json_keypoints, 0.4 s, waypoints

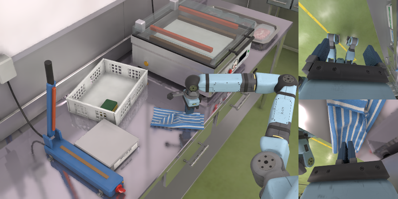R 230 -753 924, 2 -1 -100, 8 -100 2, 4. L 575 -14 1031, 0 0 -100, 0 -100 0, 94. Camera 609 420 2071, -11 -74 -66, -99 15 1
{"right": {"points": [227.5, -751.8, 1044.1, 228.7, -741.3, 924.0, 230.6, -765.6, 924.4]}, "left": {"points": [575.2, -14.0, 1150.6, 575.2, -70.9, 1030.6, 575.2, 43.1, 1030.6]}}

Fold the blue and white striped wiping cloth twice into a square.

{"right": {"points": [257.5, -752.5, 1035.4, 254.9, -744.8, 914.9, 267.4, -768.9, 916.2]}, "left": {"points": [575.3, -14.0, 1150.7, 575.2, -71.0, 1030.6, 575.3, 43.0, 1030.7]}}
